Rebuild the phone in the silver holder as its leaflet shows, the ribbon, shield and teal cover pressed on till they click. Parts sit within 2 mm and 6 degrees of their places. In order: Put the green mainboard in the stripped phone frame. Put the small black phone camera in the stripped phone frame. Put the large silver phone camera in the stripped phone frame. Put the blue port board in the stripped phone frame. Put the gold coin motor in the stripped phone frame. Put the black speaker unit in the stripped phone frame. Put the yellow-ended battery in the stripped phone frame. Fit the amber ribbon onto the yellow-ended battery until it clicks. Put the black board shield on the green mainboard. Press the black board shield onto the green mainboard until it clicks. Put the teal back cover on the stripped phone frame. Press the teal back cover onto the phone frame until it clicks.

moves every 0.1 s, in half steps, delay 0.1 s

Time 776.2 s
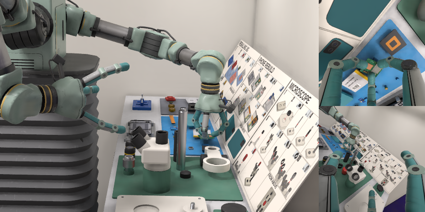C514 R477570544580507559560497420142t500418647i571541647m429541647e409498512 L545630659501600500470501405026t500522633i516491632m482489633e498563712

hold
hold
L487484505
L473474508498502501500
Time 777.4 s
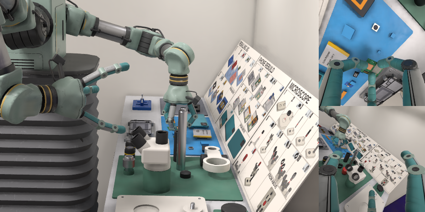C514 R477570544580507559560497420142t500418647i571541647m429541647e409498512 L514625666500600498460498408026t500522633i516491632m481489633e492566734

L376498532497512504500
L388500529499512503500
L404504525499510503500t500496498i498501499m504505497
L422510520499508503500i499501499m504504497
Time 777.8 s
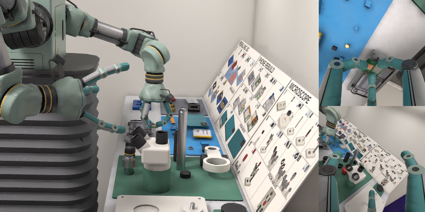C514 R477570544580507559560497420142t500418647i571541647m429541647e410498512 L496626670499600497454497411026t500522632i516491632m481489633e488568742

L444516515t500497498m503504497
L465520510499504503500
L481516506
Lm503504498
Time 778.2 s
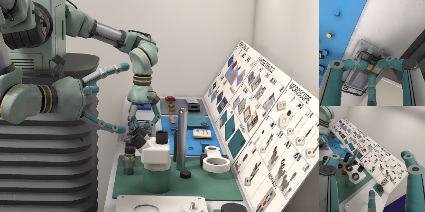C514 R477570544580507559560497420142t500418647i571541647m429541647e410498512 L489629672497600497452496412026t500523632i516491631m481489632e485571744

hold
hold
hold
L497502504503502496500
L498506505506504494500
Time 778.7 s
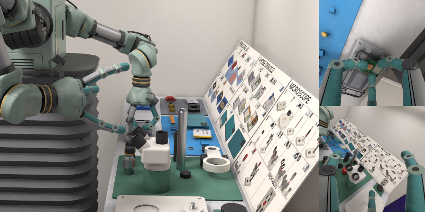C514 R477570544580507559560497420142t500418647i571541647m429541647e410498512 L488629672497600497452496412026t500523632i516491631m481489632e485571744

L498508505506504494500
L499506503
L498504501
L498504501
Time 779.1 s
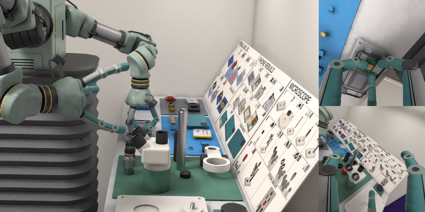C514 R477570544580507559560497420142t500418647i571541647m429541647e410498512 L488631673499600500451499413026t500523632i516491631m481489632e486571743

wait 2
Lt500497499m504504497
L496502500t500496499i498501499m505505497
hold
L497502499
hold
L500502500
L501502502
L500502504
hold
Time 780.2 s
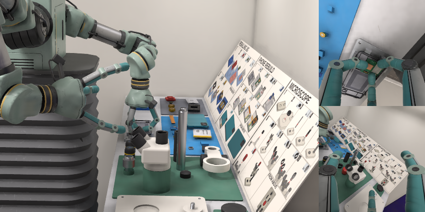C514 R477570544580507559560497420142t500418647i571541647m429541647e410498512 L488631672499600500450499413026t500522632i516491631m481489632e486571743

L498502505
L496502505
L495502503
L494502501
L496502500
hold
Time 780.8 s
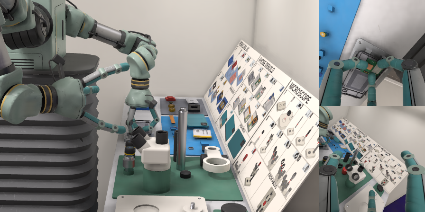C514 R477570544580507559560497420142t500418647i571541647m429541647e410498512 L488631673500600499451499413026t500522632i516491632m481489632e486571743

L498502501
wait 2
Lt500498499m504505497
Lt500499500i499500500m501502499
Lt500501500i501500500m499500500
Lt500502500i502499500m498499500
Lt500504500i504498500m497498500
L498500501m497498500
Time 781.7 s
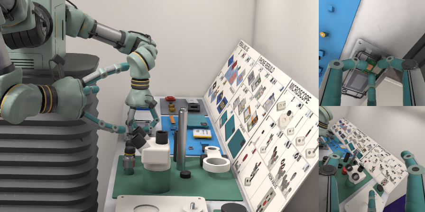C514 R477570544580507559560497420142t500418647i571541647m429541647e410498512 L488631673499600500450499413028t500523631i518490632m480488632e486571743

Lt500504501m497498501
Lt500504502
Lm498499501
L496496502t500503502m498499501
L496490502m498499501
